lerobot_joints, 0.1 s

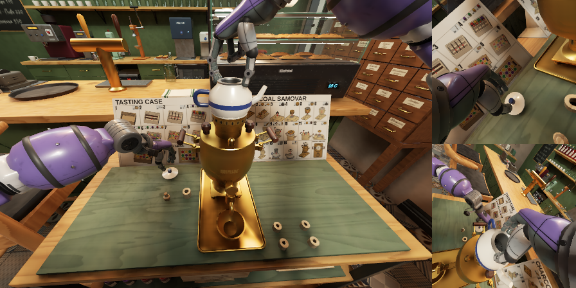R joints 141 40 -70 90 101 -85 10, 531 -92 403, -1 0 -100, 68 73 0, 56, tips 15 12 124, 24 82 125, 6 83 125, -10 42 56. L joints 108 42 -84 91 64 -53 27, 622 121 76, 0 0 -100, -89 46 0, 31, tips 15 -24 124, 23 -70 125, 6 -69 125, -10 -40 66. Torso joints 346. Base. Head -8 37. Camera 195 -12 479, 79 -11 -60, -14 -99 0
{"right_j1.pos": 140.8, "right_j2.pos": 39.6, "right_j3.pos": -69.6, "right_j4.pos": 90.3, "right_j5.pos": 100.6, "right_j6.pos": -85.0, "right_j7.pos": 9.6, "right_grip.pos": 58, "right_thumb_x.pos": 15.2, "right_thumb_y.pos": 11.8, "right_thumb_z.pos": 124.1, "right_index_x.pos": 23.7, "right_index_y.pos": 81.9, "right_index_z.pos": 125.4, "right_middle_x.pos": 6.3, "right_middle_y.pos": 83.0, "right_middle_z.pos": 125.0, "right_ring_x.pos": -10.0, "right_ring_y.pos": 42.4, "right_ring_z.pos": 56.0, "left_j1.pos": 108.4, "left_j2.pos": 42.0, "left_j3.pos": -84.1, "left_j4.pos": 91.1, "left_j5.pos": 63.8, "left_j6.pos": -53.0, "left_j7.pos": 26.9, "left_grip.pos": 32, "left_thumb_x.pos": 15.0, "left_thumb_y.pos": -24.0, "left_thumb_z.pos": 124.3, "left_index_x.pos": 23.5, "left_index_y.pos": -70.3, "left_index_z.pos": 124.9, "left_middle_x.pos": 6.1, "left_middle_y.pos": -69.4, "left_middle_z.pos": 124.9, "left_ring_x.pos": -10.3, "left_ring_y.pos": -40.2, "left_ring_z.pos": 65.7, "t1.pos": 345.8, "forward.pos": 0.0, "left.pos": 0.0, "turn_left.pos": 0.0, "pan.pos": -8.0, "tilt.pos": 37.1}

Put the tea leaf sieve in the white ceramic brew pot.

{"right_j1.pos": 140.8, "right_j2.pos": 39.6, "right_j3.pos": -69.7, "right_j4.pos": 90.3, "right_j5.pos": 100.8, "right_j6.pos": -85.0, "right_j7.pos": 9.5, "right_grip.pos": 59, "right_thumb_x.pos": 15.4, "right_thumb_y.pos": 10.6, "right_thumb_z.pos": 124.2, "right_index_x.pos": 23.8, "right_index_y.pos": 83.0, "right_index_z.pos": 125.4, "right_middle_x.pos": 6.3, "right_middle_y.pos": 84.1, "right_middle_z.pos": 125.0, "right_ring_x.pos": -9.9, "right_ring_y.pos": 42.0, "right_ring_z.pos": 56.7, "left_j1.pos": 108.4, "left_j2.pos": 42.0, "left_j3.pos": -84.1, "left_j4.pos": 91.0, "left_j5.pos": 63.8, "left_j6.pos": -53.0, "left_j7.pos": 26.9, "left_grip.pos": 32, "left_thumb_x.pos": 15.0, "left_thumb_y.pos": -24.4, "left_thumb_z.pos": 124.3, "left_index_x.pos": 23.4, "left_index_y.pos": -70.4, "left_index_z.pos": 124.9, "left_middle_x.pos": 6.1, "left_middle_y.pos": -69.7, "left_middle_z.pos": 124.8, "left_ring_x.pos": -10.3, "left_ring_y.pos": -40.2, "left_ring_z.pos": 65.3, "t1.pos": 345.9, "forward.pos": 0.0, "left.pos": 0.0, "turn_left.pos": 0.0, "pan.pos": -8.0, "tilt.pos": 37.1}
